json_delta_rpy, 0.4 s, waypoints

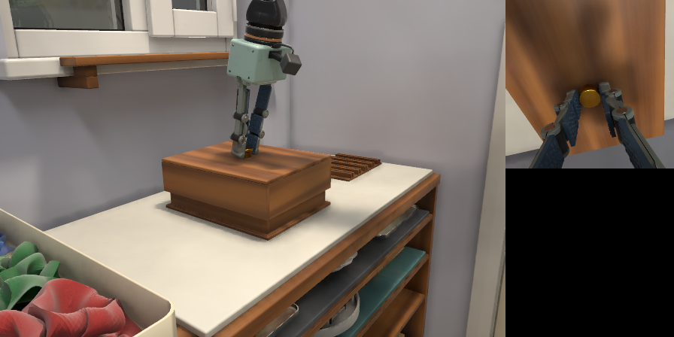R 602 105 917, 24 0 -97, 0 100 0, 27. Camera 112 670 1080, 62 -74 -27, -77 -64 -3

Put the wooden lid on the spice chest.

{"arm": {"position": {"x": 0.0, "y": 0.0, "z": -24.0}, "rotation": {"roll": 0.1, "pitch": 0.9, "yaw": 0.1}, "grip": 0.12}}
